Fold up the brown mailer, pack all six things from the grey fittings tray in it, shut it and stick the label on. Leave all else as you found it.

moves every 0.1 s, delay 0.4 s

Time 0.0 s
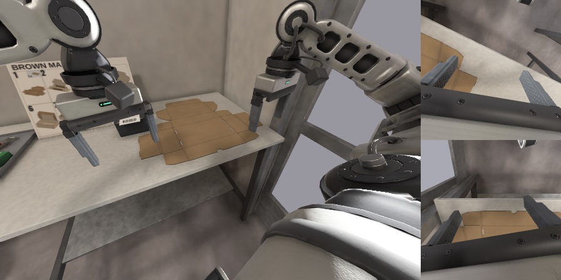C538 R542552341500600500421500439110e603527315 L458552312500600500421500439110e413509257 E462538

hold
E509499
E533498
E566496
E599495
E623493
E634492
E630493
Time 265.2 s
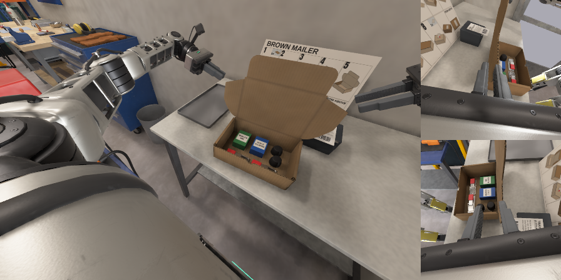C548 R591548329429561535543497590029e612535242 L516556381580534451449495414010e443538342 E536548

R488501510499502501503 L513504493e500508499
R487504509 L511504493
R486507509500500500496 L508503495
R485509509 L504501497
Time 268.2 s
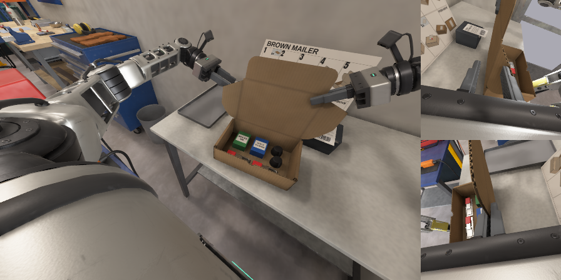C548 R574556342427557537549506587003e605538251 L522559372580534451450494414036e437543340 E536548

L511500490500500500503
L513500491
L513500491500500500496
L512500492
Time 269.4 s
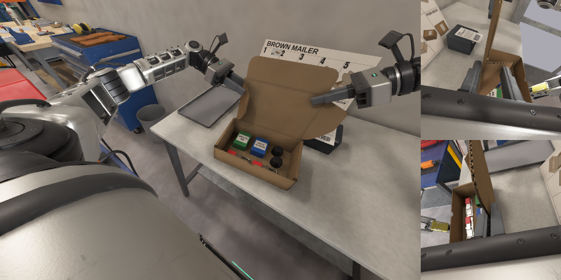C548 R575556342427557538550506587003e605538251 L534559362580534451449494414035e437545340 E536548

hold
L501500500
hold
L501500500500500500494
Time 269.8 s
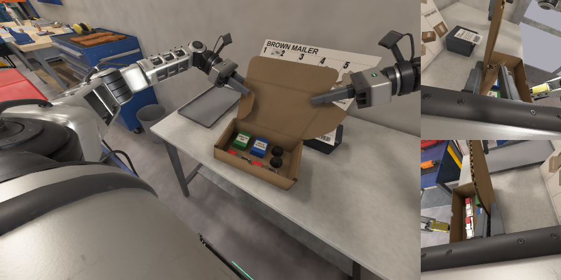C548 R575556342427557538550506586003e605538251 L536559361580534451449494414028e438545340 E536548

L501500501
L502500502500500500489
hold
R499500500 L501500502
L501500502500499500497
hold
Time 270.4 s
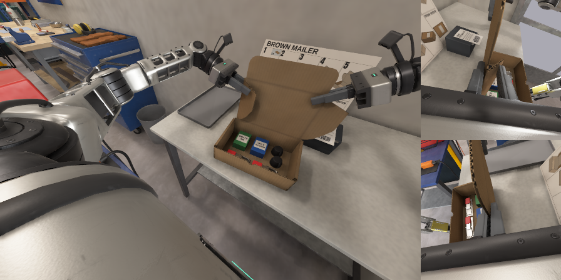C548 R575556342427557538550506586003e605538251 L536559361580534451449494414017e439545340 E536548

hold
L500500501500500500486
L501500502
L501500502
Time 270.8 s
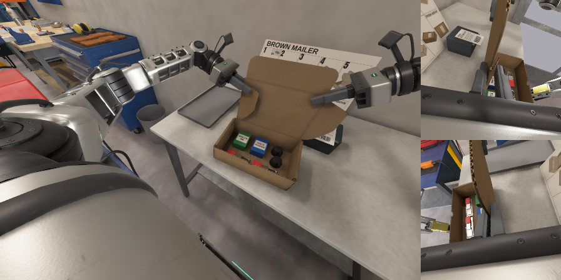C548 R575556342427557538550506586003e605538251 L537559362580535451450494414014e440545340 E536548

hold
L501500502
hold
hold
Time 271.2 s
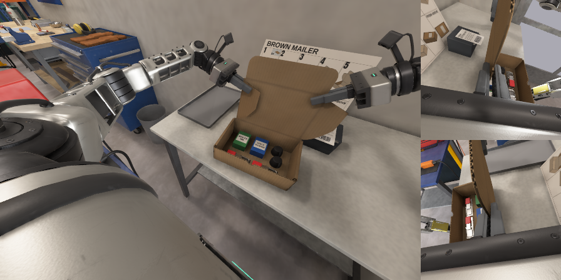C548 R575556342427557538550506587003e605538251 L537559362580535451449494414006e440545340 E536548

hold
R500500500500500500517
hold
hold
hold
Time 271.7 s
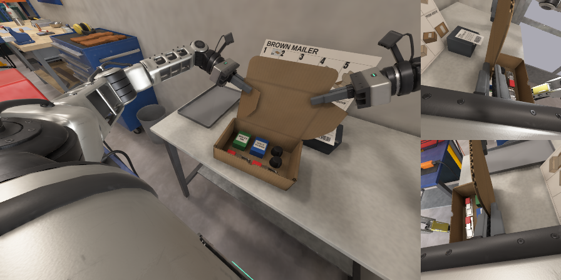C548 R575556342427557538550506586003e605538251 L537559362580535450449494414006e441545341 E536548

hold
hold
R505496497
R511491494
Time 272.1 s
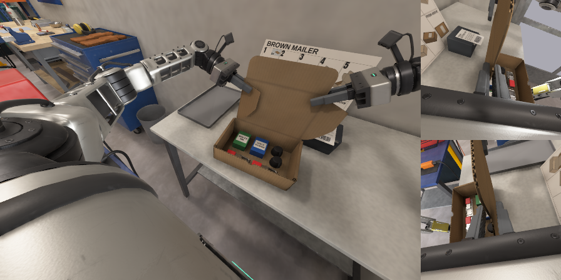C548 R575556342427557538550506586020e605538251 L537559362580534450449494414006e441545341 E536548

R517486491
R519485490501499500503
R519486491
R517490494500499500488
R516494499
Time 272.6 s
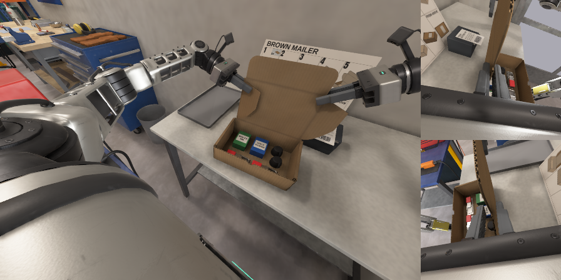C548 R579552339427557538550506586020e607537249 L537559362580534450449494414006e441545341 E536548

R516497503500500499497
R513499504
R511502503
R509510501
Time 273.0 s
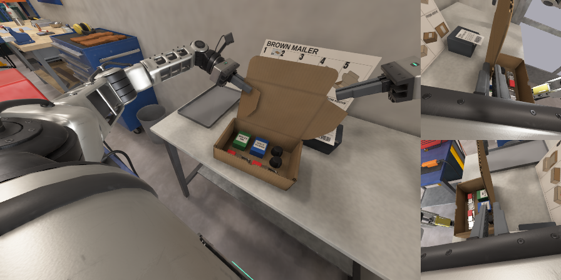C548 R586548337427557538549505587011e608534249 L537559363580534450449494414006e441545341 E536548

R507517500500500500495
R505522499
R504523499
R502519498
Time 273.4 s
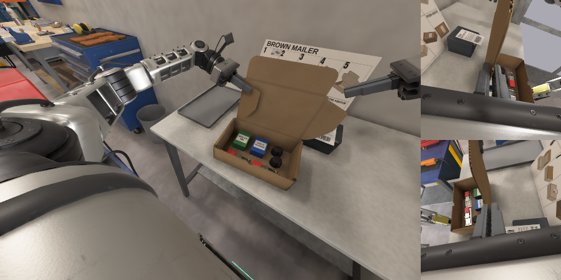C548 R591549338427557538549505587004e605532251 L537559362580534450449494414006e441545341 E536548

R500514497
R497509495
R496505494
R498502496
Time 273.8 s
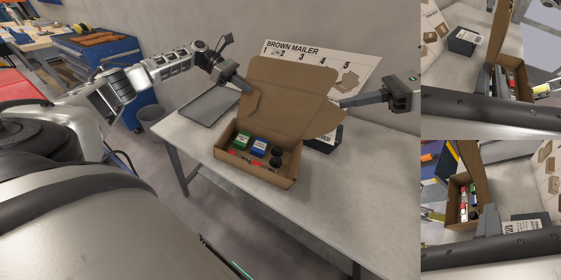C548 R593558337427557538549505587000e606536250 L537559362580534450449494414006e441545340 E536548

hold
hold
hold
R498500497
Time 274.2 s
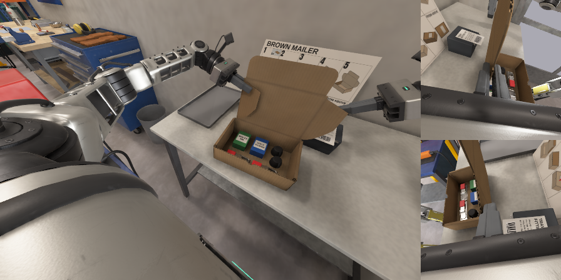C548 R592561335427557538549505587000e608539247 L537559363580534450449494414006e441545341 E536548

R495501494
R494501491
R492501490
R490500489
R488500489
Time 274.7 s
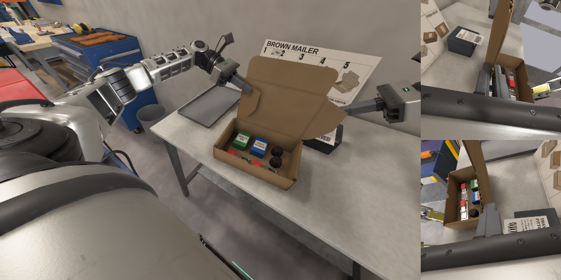C548 R591561334427557538549505587000e609540245 L537559362580534450449494414006e441545341 E536548

R486499490
R485499491
R484499493
R483499496
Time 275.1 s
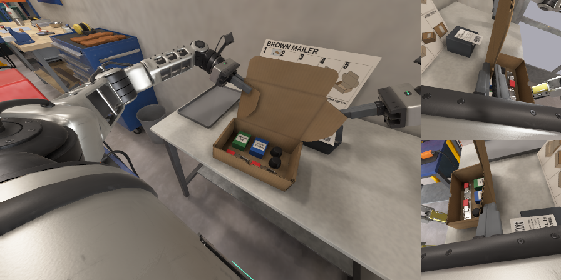C548 R588561330428557538550505587000e612542240 L537559362579535449448494415007e441545341 E536548

R483500498
R484500499
R486500500
R488501502
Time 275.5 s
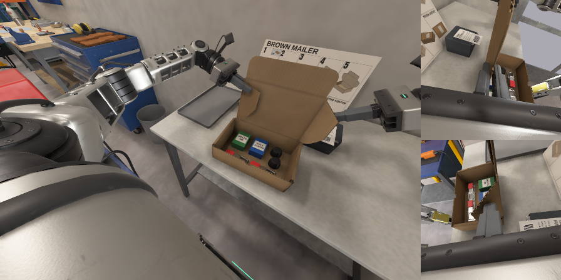C548 R582560328428558538550505587000e614544236 L537559362579535449447494415007e441545341 E536548

R490501503
R492501503
hold
hold
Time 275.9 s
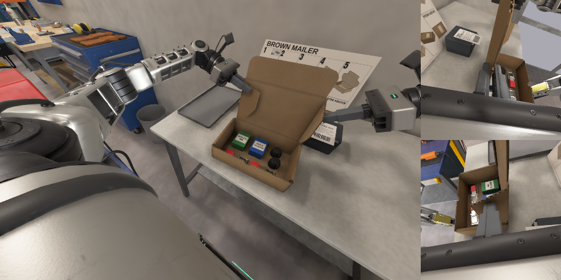C548 R577560328428558538550505587000e614544236 L537559362579535449447494415007e441545341 E536548

R496500500
hold
hold
R496500499501500500500 L500500500501498499500
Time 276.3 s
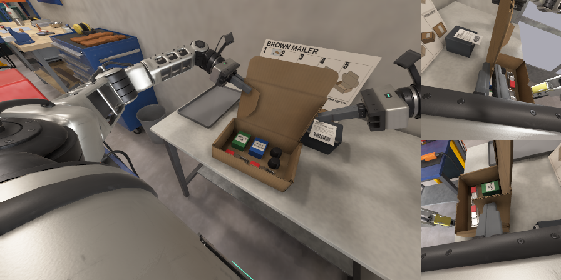C548 R576560328428558538550505587000e613544237 L537559362579535449447494415007e441545341 E536548

R495501498502500499500 L499500498503498498500
R494502496504501498500 L497499495504498497500
R494502495506501497500 L496499494505499496500
R494503493507501496500 L496500492507499496500
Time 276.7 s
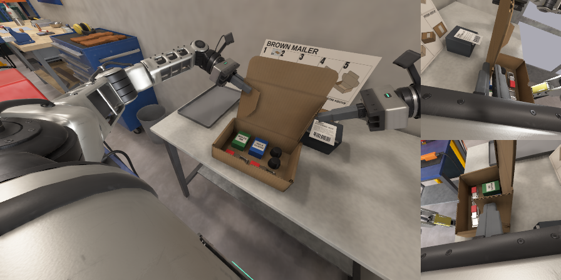C548 R575560328428558539550504587000e613545236 L537559362579535449447495415007e441545341 E536548

R493503492507500496500 L495500491508499495500
R492504491508500495500 L494500490509500494500
R492505491510501495500 L494501489509500494500
R492507491511501494500 L493502488511499493500
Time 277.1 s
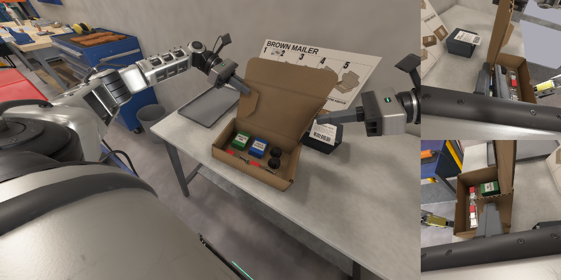C548 R573561326431558545552495586000e615546231 L535559359581534452447504415007e436545339 E536548

R492508491512500493500 L493503487512499493500
R492509490512499492500 L493504487512499492500
R492510489512499492500 L493505488513499492500
R492512489512500492500 L493507488513500492500e480495489
